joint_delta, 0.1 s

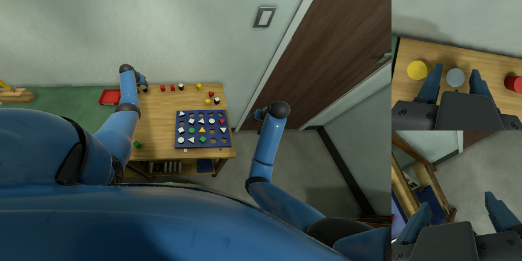R joints 0 17 113 0 -104 0, 586 -215 880, 43 0 -90, 0 -100 0, 94. L joints 31 52 42 9 -64 -17, 724 575 834, 49 14 -86, 28 -96 0, 49. Torso joints 577. Base. Camera 94 17 1486, 48 13 -87, 25 -97 0

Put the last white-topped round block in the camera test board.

R500500501500500500500 L499500472502530496500 B500500500
